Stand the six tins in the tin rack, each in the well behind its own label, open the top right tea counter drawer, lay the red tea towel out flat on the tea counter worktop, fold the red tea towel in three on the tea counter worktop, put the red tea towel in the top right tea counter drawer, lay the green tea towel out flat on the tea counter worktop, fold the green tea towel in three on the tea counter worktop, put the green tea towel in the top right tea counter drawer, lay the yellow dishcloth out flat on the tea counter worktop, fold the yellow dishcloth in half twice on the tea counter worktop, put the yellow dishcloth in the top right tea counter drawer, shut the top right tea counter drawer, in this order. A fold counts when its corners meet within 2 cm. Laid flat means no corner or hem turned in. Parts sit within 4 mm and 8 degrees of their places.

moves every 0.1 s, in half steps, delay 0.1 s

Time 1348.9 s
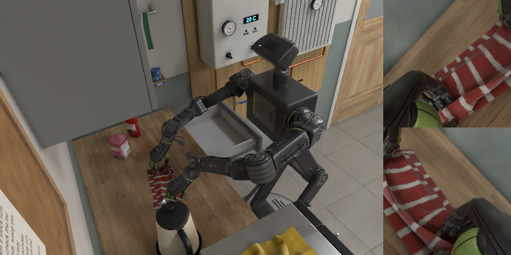C539 R437771507499600499424499435029t515522624i521566625m504566625r487566621l473568609e486740591 L457769462498600500598502522027t515473624i521434625m504429625r488434622l472432609e540692426

R498500496t499492500i500505500m500505500r500505500l500505500 L497498501t500504500i500494500m501493500r500495500l500494500
R498500496i500504500r500504500l500503500 L497498501m501496500l500497500
R498498496t499494499i500505500m500505500r500505500l500504500 L497500498t500505500i499493500m500495500r500495500l500495500
R498498496t500496500l500504500 L497500498i500497500
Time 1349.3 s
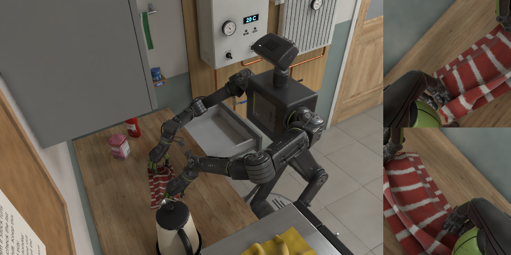C539 R436771506499600499424499435042t515515624i521572625m504572625r487573621l473574609e485739590 L456769462498600500598502522037t515477624i521428625m505422625r488428622l472426609e540692426

R498498496t500496500i500504500m500505500r500504500l500505500 L497498498t500505500i500496500m500496500r500495500l500495500
R498498496t500497500i500504500r500503500 L496498500i500497500m500497501
Rt500496500i500504500m500504500r500504500l499504500 Lt501505500i500494500m500496500r500495500l500495500
R498498499t500498500 L498498499i500497500m499497500r500497500
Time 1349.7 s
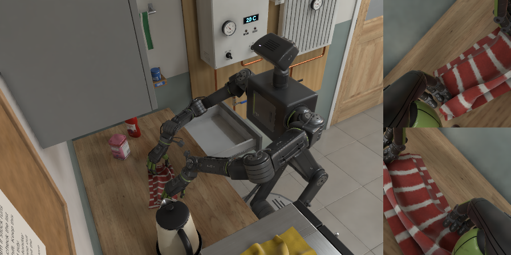C539 R435771505499600499424499435052t515511624i521577625m504577625r487577621l473579609e485739589 L455769462498600500598502522046t514482624i521423625m505418625r488423622l472421610e539692427

R498498499l500502500 L498498499m499498500
Rt500501500 Lm499500501
Rt500503500i500499500r500496500l500495500 Lm500501501
Rt500510500i500496500m500498500r500494500l500493500 Lm500502501
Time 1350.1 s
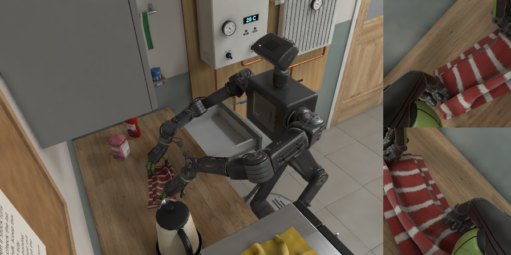C539 R434771505499600499424499435054t515510624i521578625m504579625r487579621l473582609e485739589 L454769462498600500598502522051t515485624i521421625m504417625r487421622l472418610e539692427

Rt500515500i500494500m500497500l500495500
Rt501516498i500493499m500495499r500497500l500497500 Lm500502500
Rt501509499r500496500l500496500 L503500499m500503500
Rt500503500i500497500m500496500r500495500l500495500
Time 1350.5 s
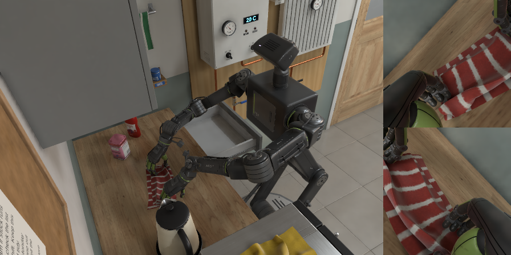C539 R434771505499600499424499435033t516525623i521571624m504575624r487573622l473575609e485739589 L454769462498600500598502522051t515485624i521421625m504419626r487421622l472418610e539692427

Rt499498501r500495500l500496500
Rm500498501r500496500l500496500 L504502500
Rm500498500r500497500l500497500
Ri500499500r500497500l500497500 Lm501502499
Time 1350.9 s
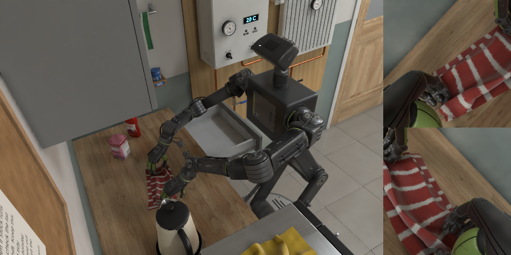C539 R434771505499600499424498435031t515525624i521570625m504572625r487567622l473569609e485739589 L454769462498600500598502522050t515485624i521421625m504420626r487421622l472418610e539692427

Rt500498500
Rt500491501i500508501m500507501r500510500l500512500 L503500499
Rt500487501i500510501m500509501l500512500
Rt500487500m500507500r500510500l500511499
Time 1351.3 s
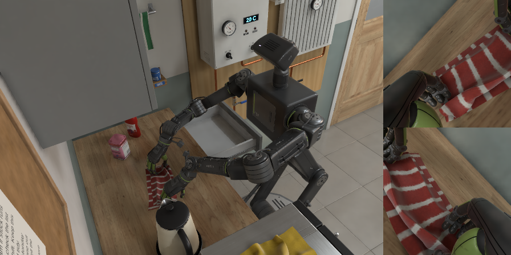C539 R434771505499600499424498435043t515518624i521576626m504576626r487573622l473577610e485739589 L454769462498600500598502522049t515485624i521421625m505422625r487421622l472418610e539692427

Rt500490500r500506500 Lm500500501
Rr500504500
Rl500501500 Li500500501m499499501
Rt500499500
Rt500501500
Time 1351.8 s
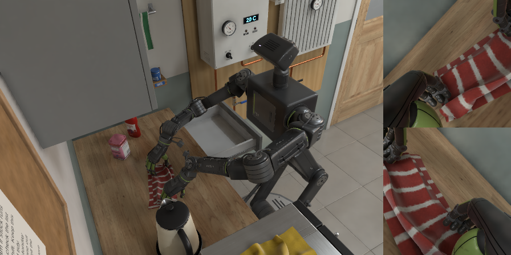C539 R434771505499600499424499435054t515510624i521579626m504579625r487580622l473582609e485739589 L454769462498600500598502522049t515485624i521421626m504421625r487421622l472418610e539692427

hold
R503494499t500502500 L503498499i500500499
R503482499t500502500 L503486499
R501470498502500501500t500503500 L503472499l500501500
R502464501502502501500 L503464499
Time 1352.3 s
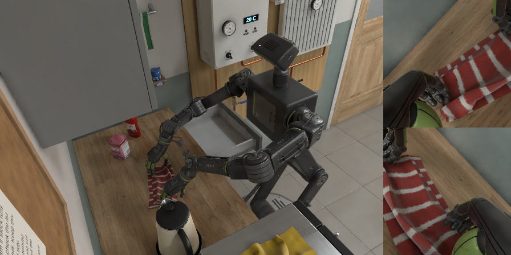C539 R434768505499600499424499435052t515512624i521579626m504579625r487580622l473582609e484738588 L454767462498600500598502522049t515485624i521421625m504421626r487421622l472418610e539691427

R503462502500504500500i500498499r500495500l500495500 L502464501499502502500t500498500i500501500m500501499r500501500l500501500
R506464506500506500500t500508500i500495499m500498500r500493500l500493500 L497466501t500493500i500503500m500503499e501478503
R506466509501508498500t500501500i500499500m500500501r500497500l500497500 L494468501499504502500t500499500i500500501m500501499r500503500l500503500
R507468511501510498500t500508499i500496500m500497500r500497500l500497500 L490470501t500493499i500504500m500503500
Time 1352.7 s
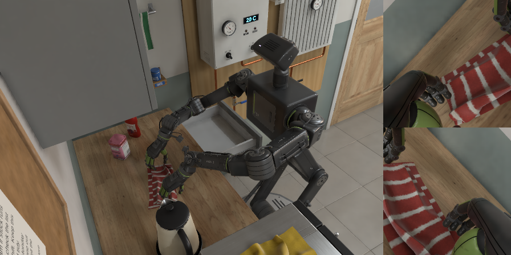C539 R435761506500600500421500439045t515517624i521575625m504578625r487574622l473576609e483736588 L453760461497600499598503520044t515481624i521423625m504423625r487422622l472420610e540687427

R508472514500512500500t499500500i500501500m500499500r500499500l500499500 L487474499499502502500t500501500i500501500m500500501r500504500l500504500
R509476515502512501500t500508499i500496499m500497499r500501500l500501500 L479476496499502502500t500493499i500504499m500501500
R510480514501510498500t500500501i500499500m500499500l500501500 L479480496t500501501i500501500
R509488508501506498500t501508499i500495500m500497500r500501500 L489490498502502501500t500492499i500505499m500503499
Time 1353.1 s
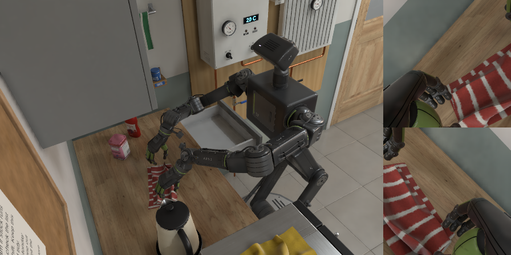C539 R436756509500600500416500445038t515522624i521573625m504576625r487575622l473576609e482734589 L449755461497600499598504519038t515477624i521426625m504424625r488426622l472424610e539685428

R505496503t500497500i500501500m500498500 L498496499t500501500i500500501m501500500
R503498499t500497500i500502500 Lt500503501m500501501
hold
Lm500501500
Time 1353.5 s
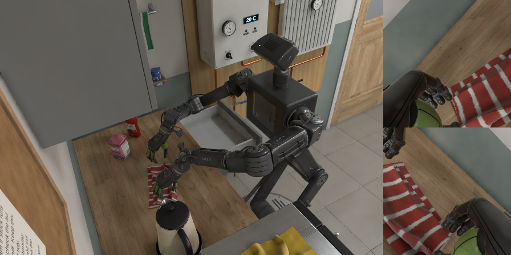C539 R436756509500600501416501446040t515520624i521574625m504574625r487575622l473576609e482734589 L448755461496600499598504518039t515480625i521426626m504426625r488426622l472424610e539686428

Lt500501500
L503496502
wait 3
R508506498499500502500t500499500m500501500r500501500l500501500 L501502503500504500500t500499499i500502499m500501500r500501500l500501500
R512516496i500501500 L500506507500510500500m500499500r500502500l500502500
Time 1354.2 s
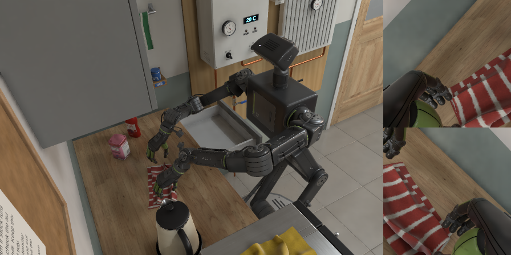C539 R437756509500600500416500446040t515520624i521574625m504574625r487575622l473576609e482735589 L448755461496600499598504518040t515480625i521426626m504426625r488426622l472424610e538686428

R514520497499498502500t500499500 L500510507500512500500t500493499i500505499m500501500
R512518496t500498500i500502500m500501500r500501500l500501500 L501512506500510500500t500497500i500502500m500504500r500503500l500503500
R511520497 L501516506500510500500t501489498i500505499m500504499
R508520498m500501500l500501500 L501518506500512500500t500499500i500501500m500504500r500503500l500503500
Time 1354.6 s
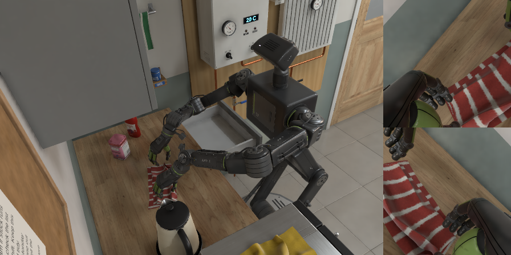C539 R439760509499600500416499445043t515518624i521576625m504575625r487576622l473578609e484737590 L448758462496600499599504510031t515476624i521430625m504428625r488429622l472427610e538688428

R506520499499498502500 L502518504500512500500t500492499i500504500m500502500
R503520499 L502518501500510500500t499504502i500499501r500501500
R503522499 L503520499500506500500t500493499i500504500m500502500
R503522499 L503524502t500505501i500498500m500500501e494514506
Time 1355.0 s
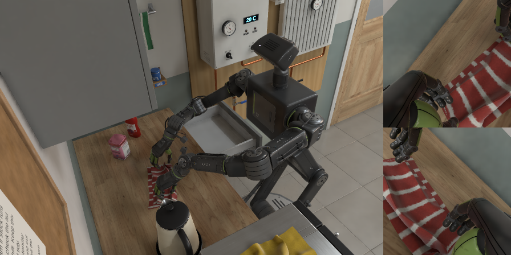C539 R439765508499600499417499445044t515517624i521576625m504576625r487576622l473578609e486740591 L447762463497600500600503502025t515472624i521432625m504431625r488431622l472429610e538691428

R503522499 L502528501e492512509
R502520501 L503528499m500499500
R502510501 L503516499
hold
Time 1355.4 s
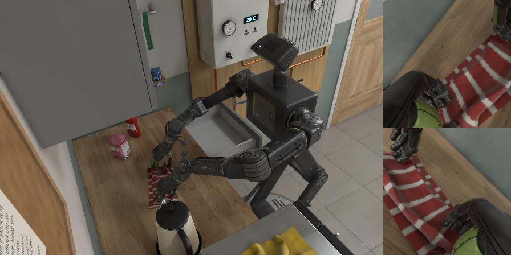C539 R439770508499600499417499445044t515517624i521576625m504576625r487576622l473578609e487741591 L447768463497600500600503501029t515475624i521431625m504431625r488431622l472429610e537693429

hold
hold
R503500499 L504500500
R503502499 L503502499
R503504499 L503504499
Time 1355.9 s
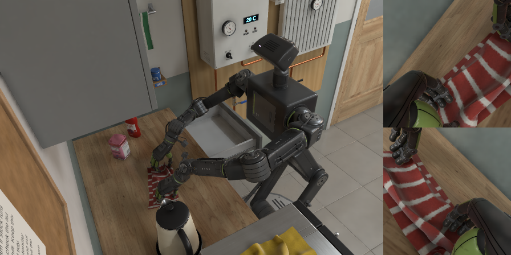C539 R439771508499600499417499445044t515517624i521576625m504576625r487576622l473578609e487742591 L447769463497600500600503502029t515475624i521431625m504431625r488431622l472429610e537694429

R503506499 L503506499
R503506499 L503506499t499500500
R502506501 L503506499
R502508501
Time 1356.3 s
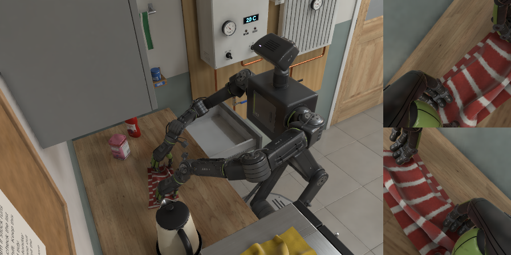C539 R439771508499600499417498444044t515518624i521576625m504576625r487576622l473578609e487742591 L447769463497600500600503501029t515475624i521431625m504431625r488431622l472429610e537694430

L503508499
Rt500500501
Lt500501500
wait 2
Lt500500501r500505500l500505500
Rt501499500 Lt500494499i500503500m500502500
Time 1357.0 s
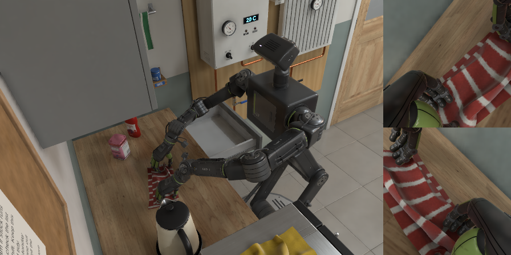C539 R439771508499600499417499445044t515518625i521576625m504576625r487576622l473578609e487742591 L447769463497600500600503501029t515475624i521431625m504431625r488432622l472430610e537694430

R502508501501500498500 L501508498499500497500t501488497i500506499m500503499
R503508499502500497500 Lt501487497i500506499m500504499
R503506499502500497500 L500506500500500496500t501494499i500502499r500501500l501502500
R504506500502500497500i500500501 Lt500501500m500502500r500502500
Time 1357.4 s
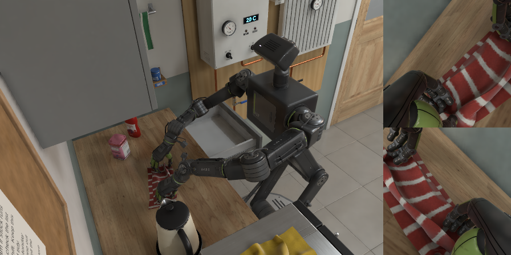C539 R439771508501600500417501444044t515517624i521576625m504576625r487576622l473578609e487741590 L447770463499600500600501501014t516464622i521436624m504434624r488436622l472434610e536695430

Rm500501501 L506506499499500497500t499504502i500499501r500502500l500502500
L507506500t499504502i500498501m500500501
Lt499504501
Ri500501500 Lm500501501r500502500l500502500
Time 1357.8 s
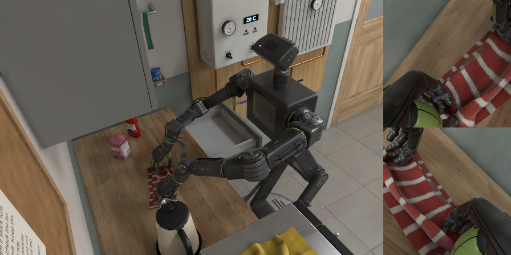C539 R439771508501600500417501445044t515517624i521576626m504576625r487576622l473578609e487741590 L447770463499600499600501501017t515467623i521436624m504434625r488438622l472436610e536694431

Lt500503501
Rt500501500 Lt500503501
Li500499501
Ri501501500
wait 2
R503508502500500500500t500498500i500503500m501503501r500503500l499502500
R505506503t500497500i500504500m501504501
R507506504t500495500i500506500m501506501r500504500l500504500
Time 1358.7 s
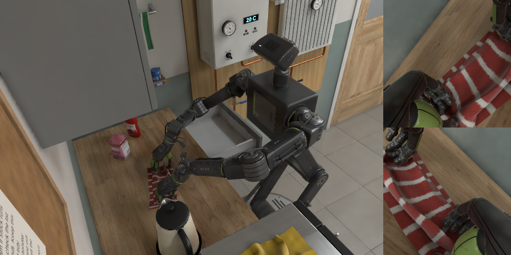C539 R439771508500600500417500445045t515517624i521577625m504576625r487578622l473579609e487742591 L447769463499600499600501501018t515468623i521436625m504435625r488440622l472438610e536694431

R508508503t499494500i500505500m500506501
R508506503t499492500i500506500m500508501r500503500l500504500
R508506503i500505500m500508501
R508508503t500493500i500506500m500509501r500504500l500503500
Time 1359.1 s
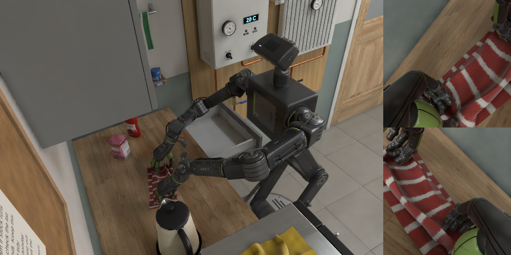C539 R440771509500600500417500445056t515511624i521583625m504581625r487581622l473584609e487742592 L447769463499600499600501501018t515468623i521436625m504435625r488440622l472438610e536694431

R507508504t500499500i500505500m500508500l500502500
hold
R503506502t500502500i500501500m499505501
hold
